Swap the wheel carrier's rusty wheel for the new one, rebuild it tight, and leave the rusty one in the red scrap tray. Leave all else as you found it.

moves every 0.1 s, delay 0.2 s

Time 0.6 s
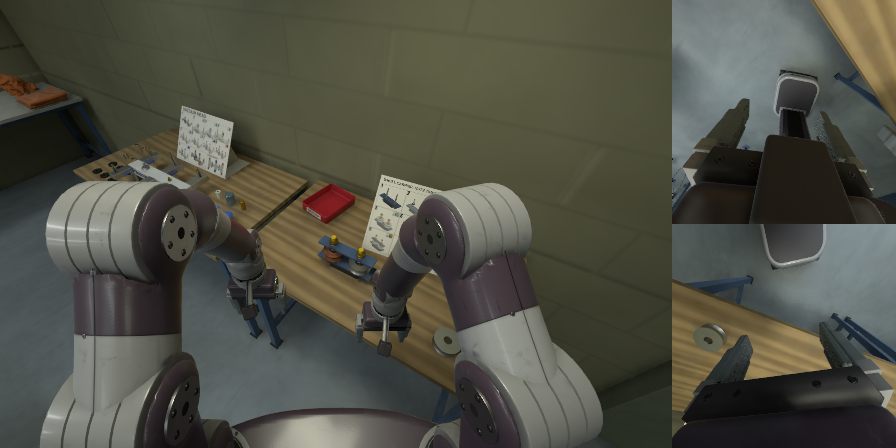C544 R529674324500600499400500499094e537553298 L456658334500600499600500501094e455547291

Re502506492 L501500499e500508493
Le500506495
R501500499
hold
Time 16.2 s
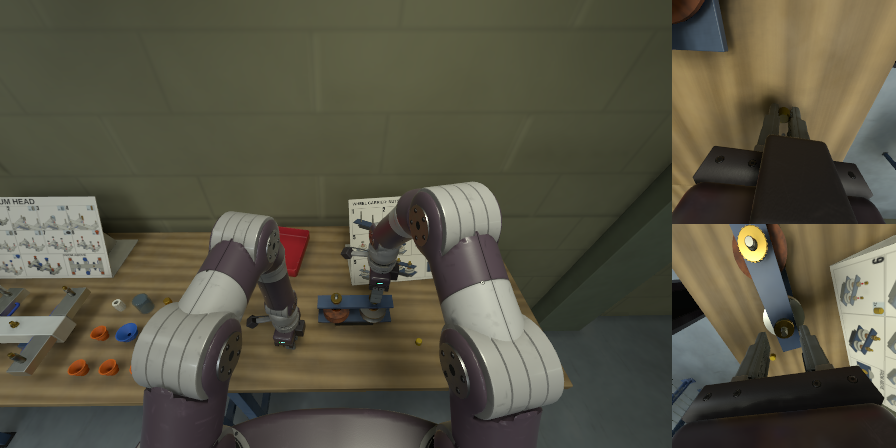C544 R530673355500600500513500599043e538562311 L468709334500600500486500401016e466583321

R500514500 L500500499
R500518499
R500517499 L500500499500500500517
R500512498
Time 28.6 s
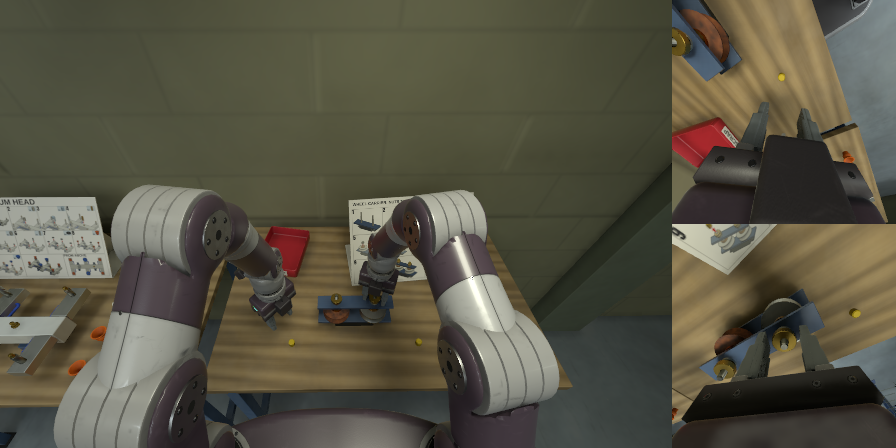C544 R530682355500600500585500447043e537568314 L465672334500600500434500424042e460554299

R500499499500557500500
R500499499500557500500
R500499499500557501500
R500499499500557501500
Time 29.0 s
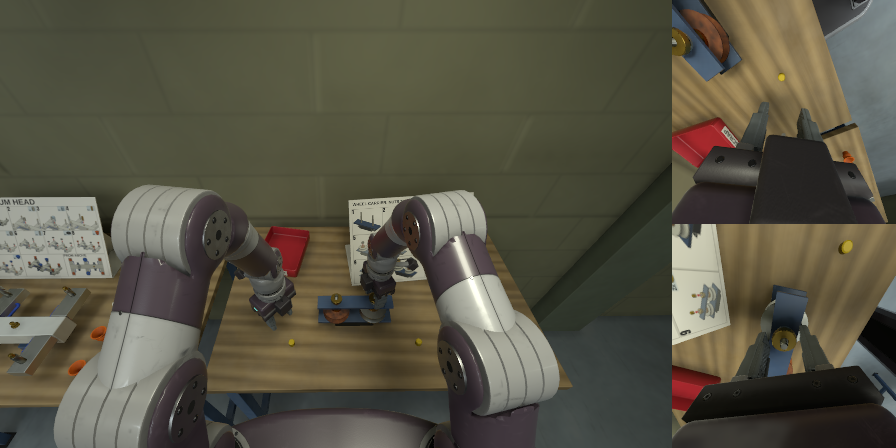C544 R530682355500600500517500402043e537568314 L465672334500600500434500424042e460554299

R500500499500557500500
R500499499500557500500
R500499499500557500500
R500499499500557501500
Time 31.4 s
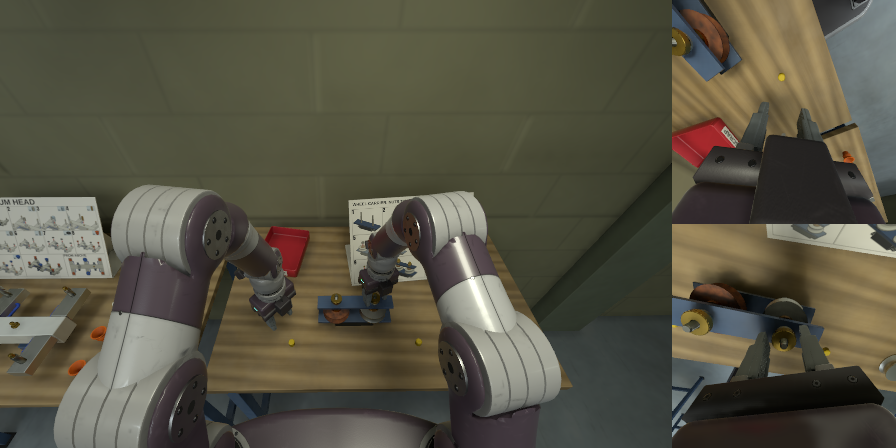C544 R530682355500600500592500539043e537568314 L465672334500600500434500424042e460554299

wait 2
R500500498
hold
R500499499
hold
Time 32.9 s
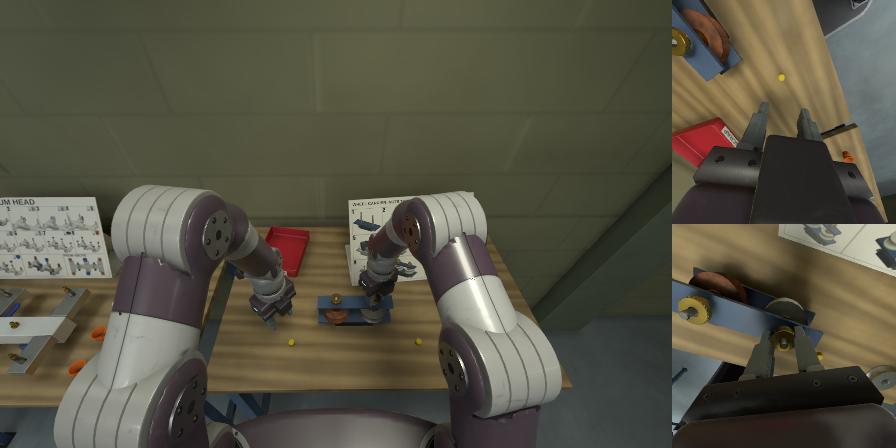C544 R530682354500600500574500567030e537568314 L465672334500600500434500424042e460554299

R500499499500443499500
R500499499500443500500
R500499499500443500500
R500499499500443500500
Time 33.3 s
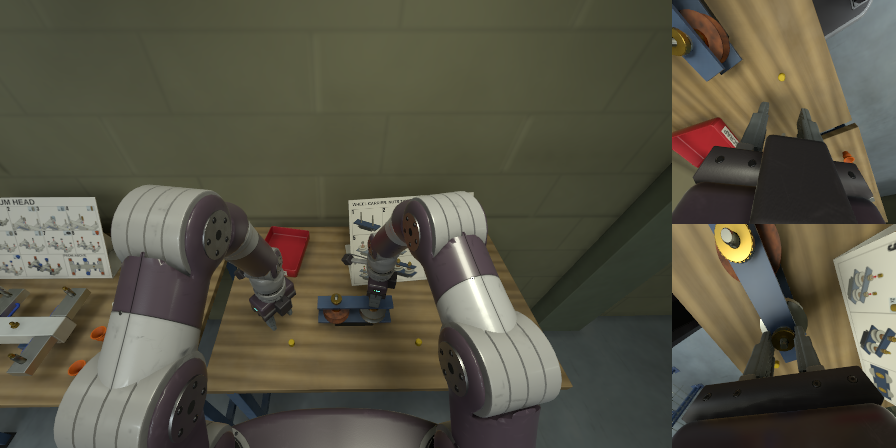C544 R530682354500600500500500600030e537568314 L465672334500600500434500424042e460554299

R500499499500443500500
R500499499500443500500
R500499499501443500500
R500499499501442500500
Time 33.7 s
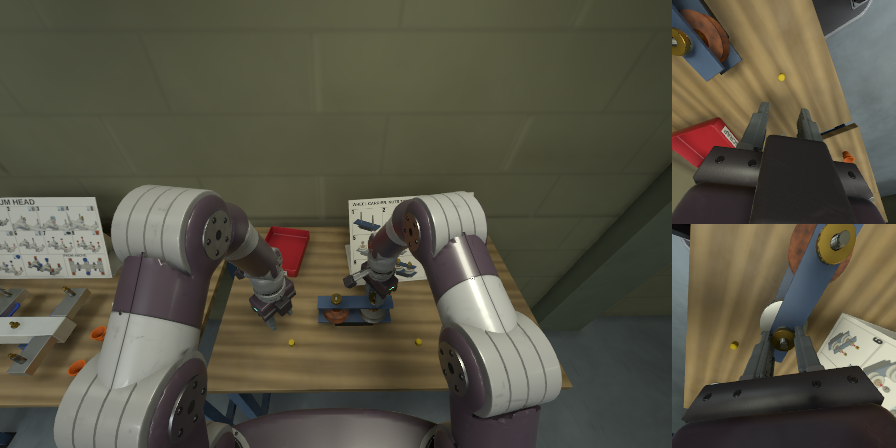C544 R530682355500600500426500568030e537568314 L465672334500600500434500424042e460554299

R500499499500443500500
R500499498500443499500
R500499498500443499500
R500499498500443500500
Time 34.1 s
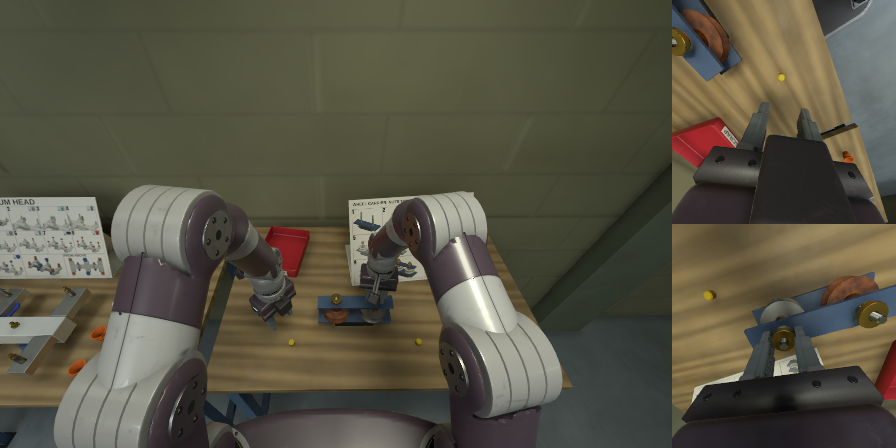C544 R530681355500600500400500491030e537568314 L465672334500600500434500424042e460554299

R500499498500443500500
R500499499500443499500
R500499499500443499500
R500499499501443499500
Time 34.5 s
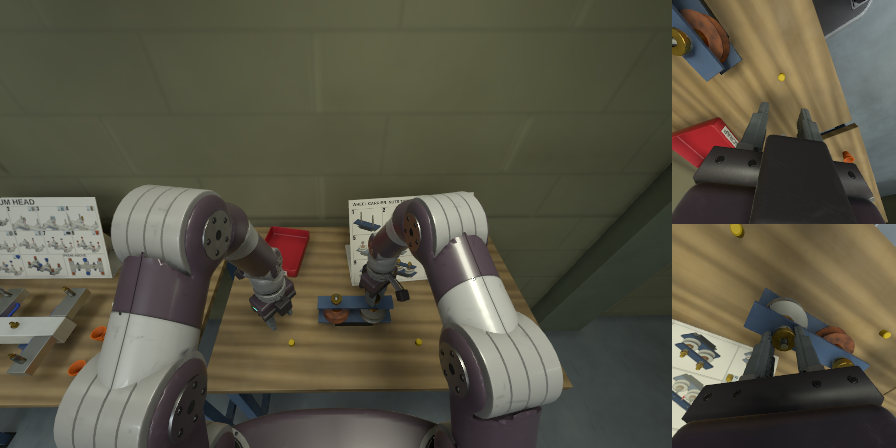C544 R530681354500600500440500420030e537568314 L465672334500600500434500424042e460554299

R500499499501443500500
R500499499501443500500
R500499499501443499500
R500499499501443499500
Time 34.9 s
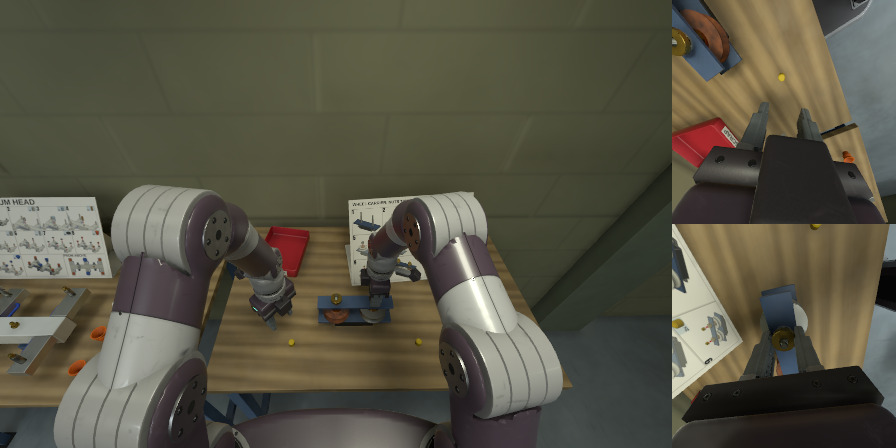C544 R530681355500600500519500402030e537568314 L465672334500600500434500424042e460554299

R500499499501442500500
R500499499500442500500
R500499499500443500500
R500499499500447500513
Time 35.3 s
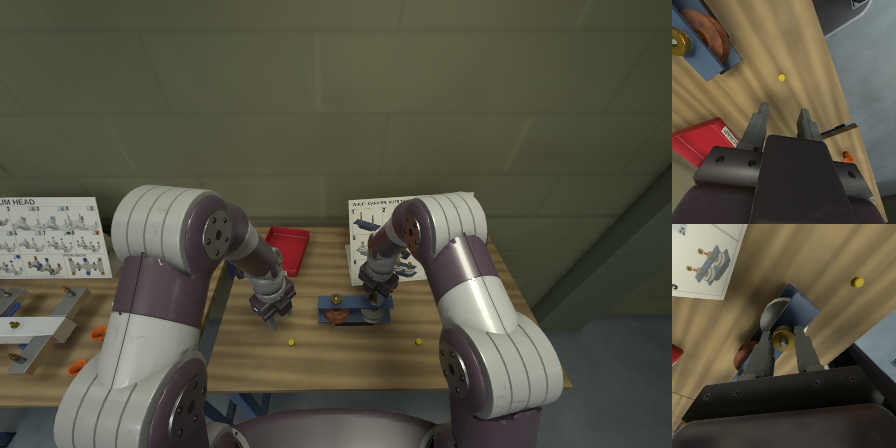C544 R530681354500600500586500449030e537568314 L465672334500600500434500424042e460554299

R500499499500466500500
R500499499501487500500
hold
R500499499500504500500
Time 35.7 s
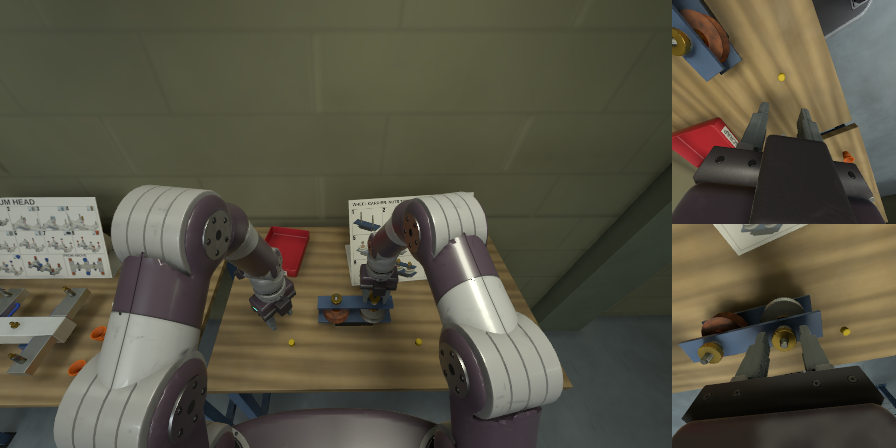C544 R530681354500600500600500497043e537568314 L465672334500600500434500424042e460554299

R500499499500523500500
R500499499500544500500
R500499499500555500500
R500499499500558501500
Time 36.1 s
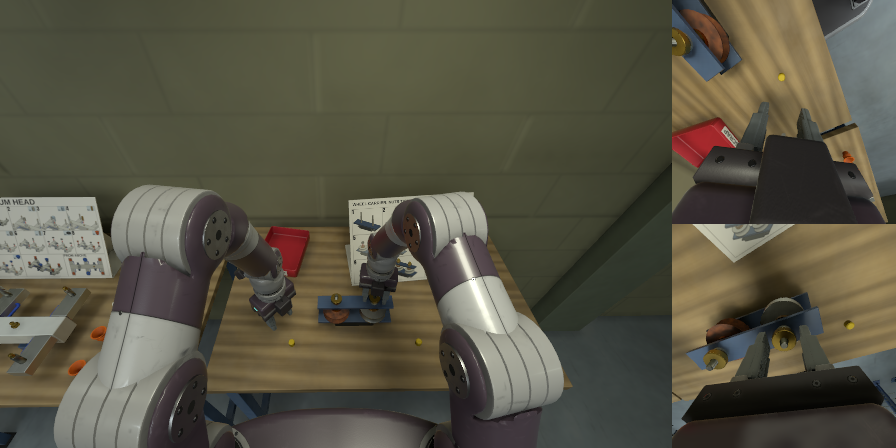C544 R530681354500600500594500466043e537568314 L465672334500600500434500424042e460554299

R500499499500558501500
R501499499500557500500
R500499499500556500500
R500500499500557500500
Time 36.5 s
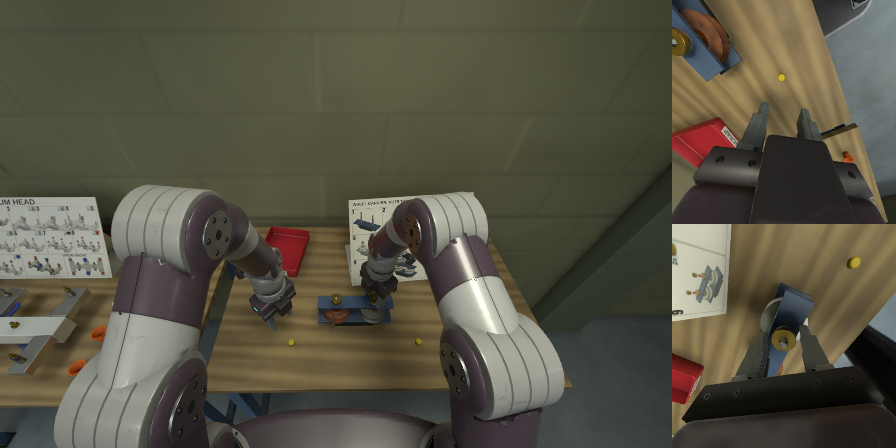C544 R530681355500600500537500407043e537568314 L465672334500600500434500424042e460554299

R500500499500557500500
R500499499500557500500
R500499499500557501500
R500499499500557501500
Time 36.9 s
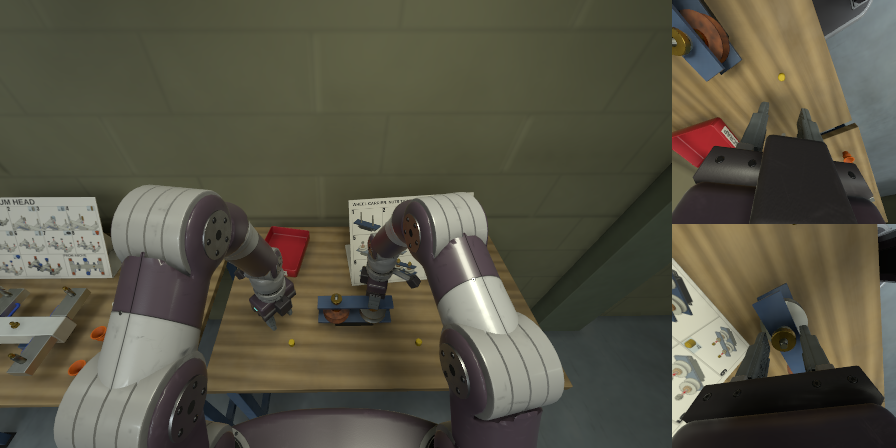C544 R530681354501600500456500410043e537568314 L465672334500600500434500424042e460554299

R500499499500557501500
R500499499500557500500
R500499499500557500500
R500499499500557501500
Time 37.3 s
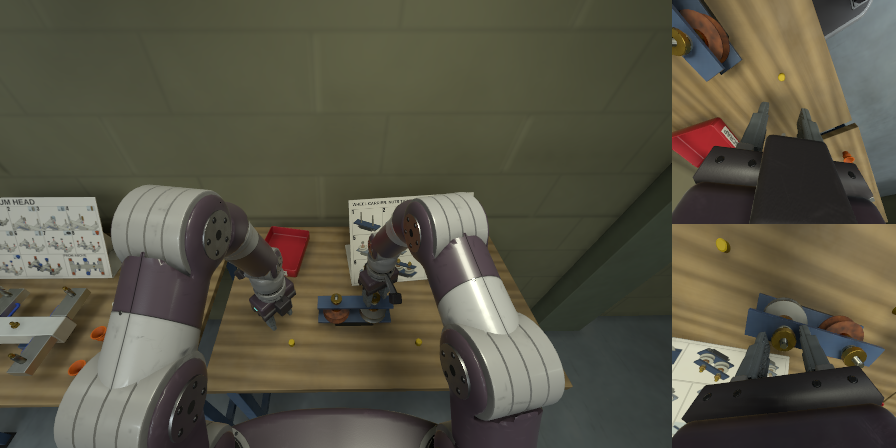C544 R530681355500600500404500472043e537568314 L465672334500600500434500424042e460554299

R500499499500557501500
R500499499500557500500
R500499499500557500500
R500499499500557501500
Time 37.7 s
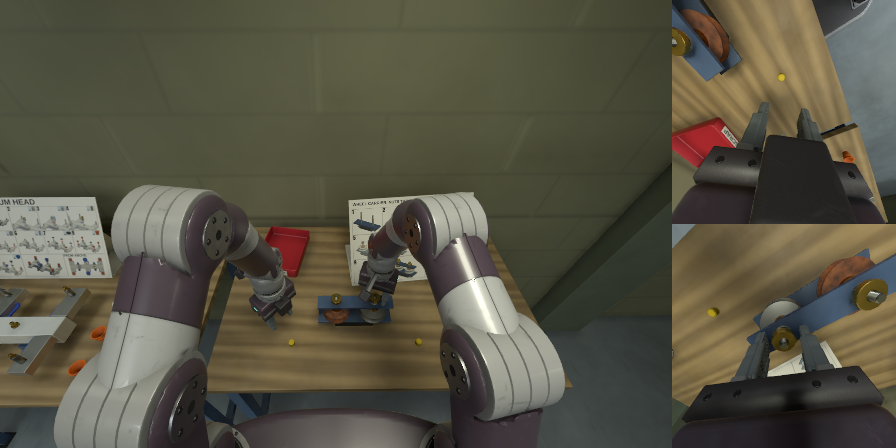C544 R530681355500600500415500552043e537568314 L465672334500600500434500424042e460554299

R500499499500557501500
R500499499500557500500
R500500499500557500500
R500500499500557500500
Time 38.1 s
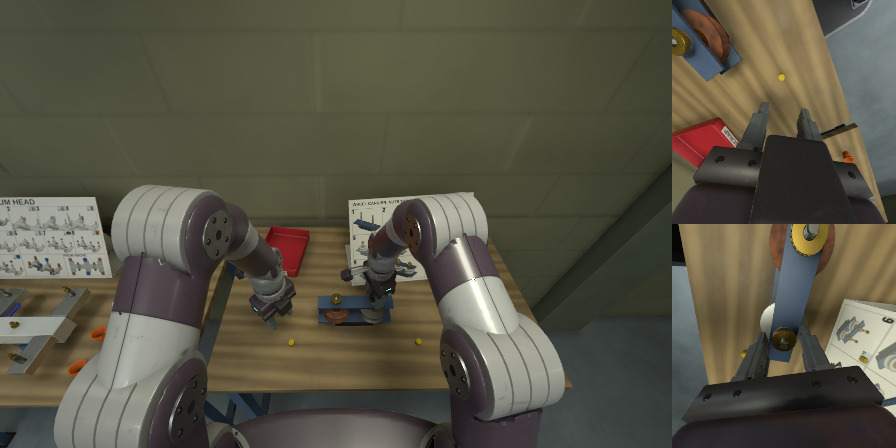C544 R530681355500600500481500598043e537568314 L465672334500600500434500424042e460554299

R500499499500557500500
R500499499501557500500
R500499499501557500500
R500499499500553500500
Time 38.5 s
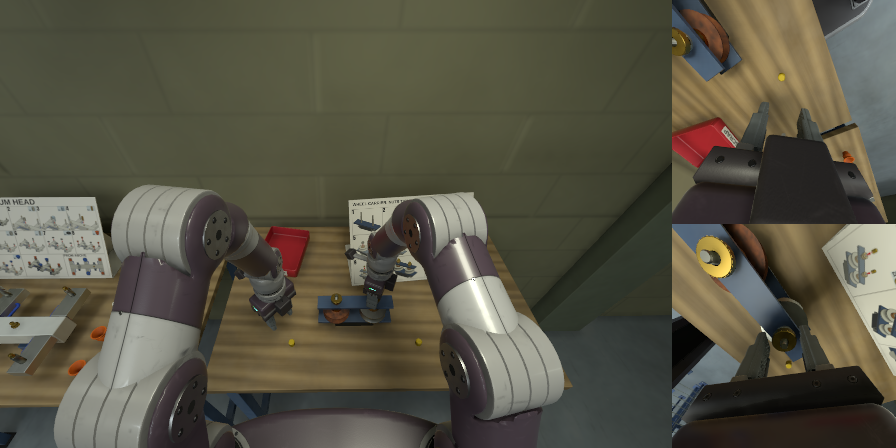C544 R530681355500600500560500580043e537568314 L465672334500600500434500424042e460554299

R500499499500534500500
R500499499500513500500
hold
hold
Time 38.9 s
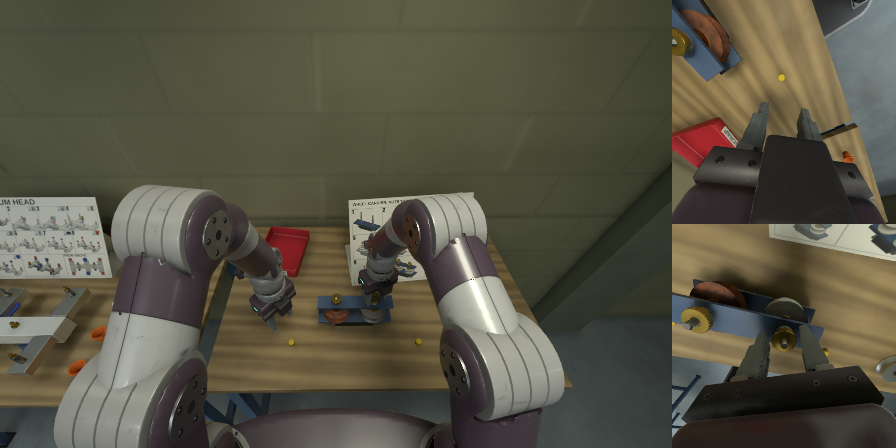C544 R530681354500600500592500540043e537568314 L465672334500600500434500424042e460554299

R501499499500500500460
R501499499500500500460
R500499499501500500465
hold
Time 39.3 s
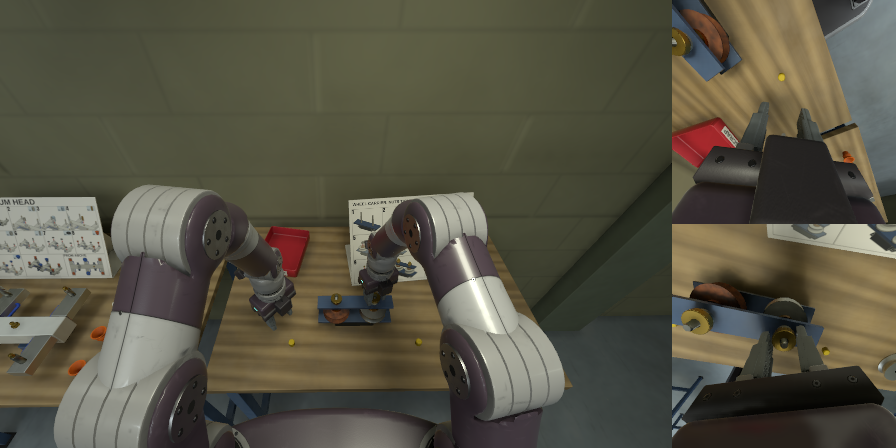C544 R530681355500600500592500540031e537568314 L465672334500600500434500424042e460554299

R500499499500487500500
R500499499500465500500
R500499499500449500500
R500499499500444500500
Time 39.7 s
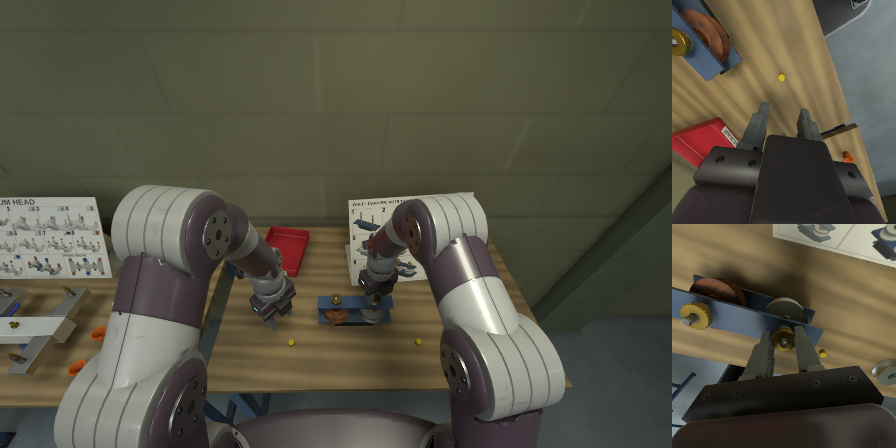C544 R530681355500600500580500560031e537568313 L465672334500600500434500424042e460554299

R500499499500443500500
R500499499500442499500
R500499499500443499500
R500499499500443500500
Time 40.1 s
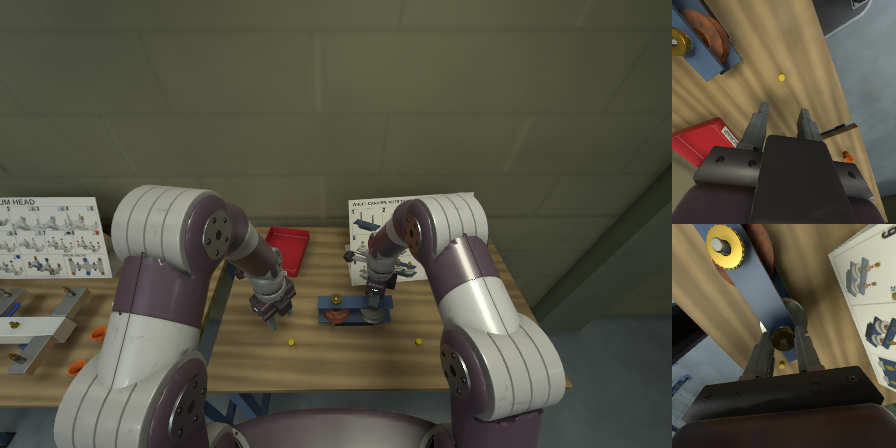C544 R530681355500600500510500599031e537568313 L465672334500600500434500424042e460554299

R500499499500443500500
R500499499500443500500
R500499499500443500500
R500499499500443500500
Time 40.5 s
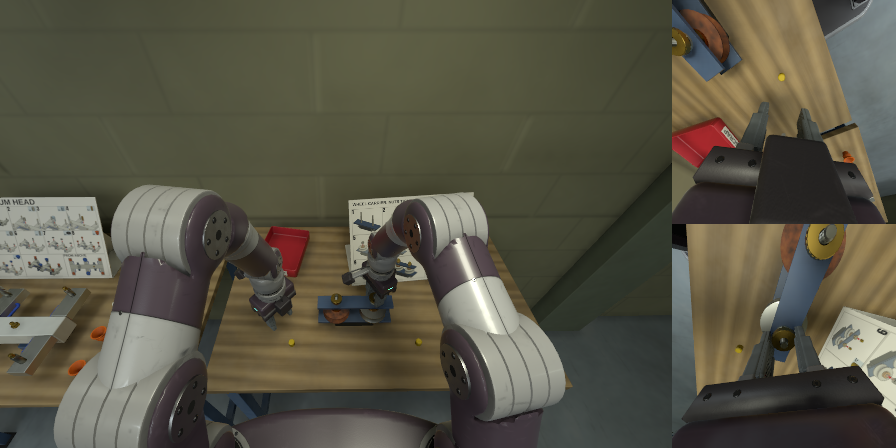C544 R530681355500600500433500575031e537568313 L465672334500600500434500424042e460554299

R500499499500443500500
R500499499501443500500
R500499499501442500500
R500499499500442499500
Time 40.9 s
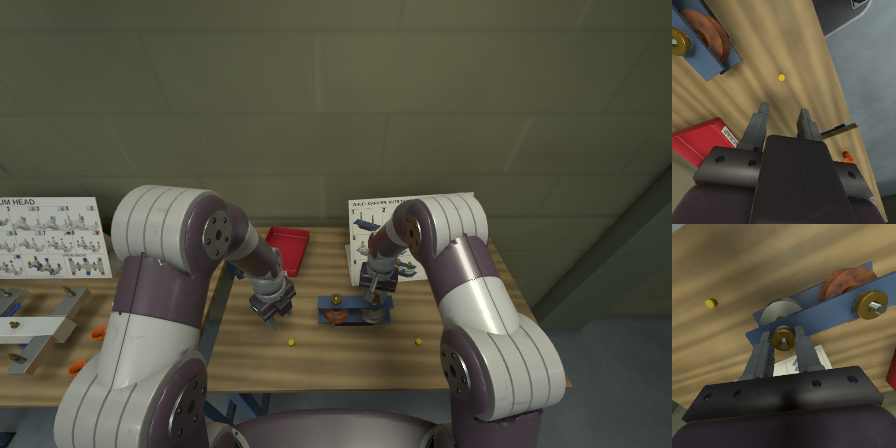C544 R530681355500600500400500501031e537568313 L465672334500600500434500424042e460554299

R500499499500443499500
R500499499500443500500
R500499499501443499500
R500499499501443499500
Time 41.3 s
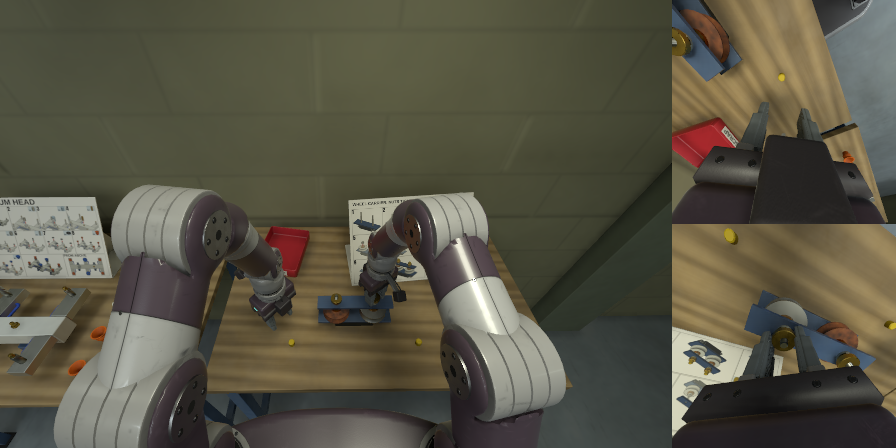C544 R530681355500600499433499426031e537568313 L465672334500600500434500424042e460554299

R500499499500443500500
R500499499501443500500
R500499499501443500500
R500499499501443499500
